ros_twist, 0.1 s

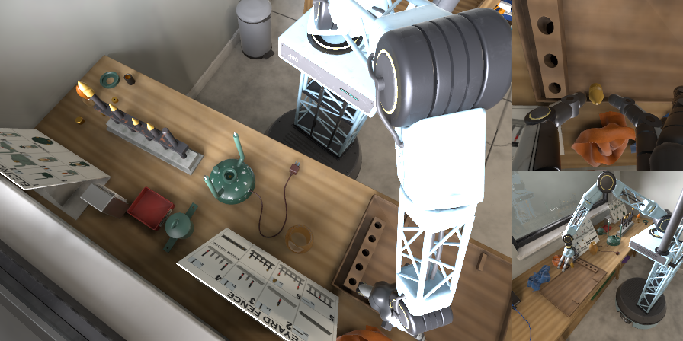R 520 577 61, -2 6 -100, -20 98 6, 38, tips 0 -32 176, 30 125 157, 0 29 178, -30 123 157. Base. Camera 681 312 974, -22 -28 -93, -68 73 -6

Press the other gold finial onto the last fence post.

twist: {linear: {x: 0.002, y: 0.002, z: -0.055}, angular: {x: 0.00, y: 0.00, z: 0.00}}
gripper: {position: 0.039}
thumb: {thumb_x: 0.000, thumb_y: 0.000, thumb_z: 0.000}
index: {index_x: 0.000, index_y: 0.000, index_z: 0.000}
middle: {middle_x: 0.000, middle_y: 0.000, middle_z: 0.000}
ring: {ring_x: 0.000, ring_y: 0.000, ring_z: 0.000}
cmd_vel: {linear: {x: 0.000, y: 0.000}, angular: {z: 0.00}}
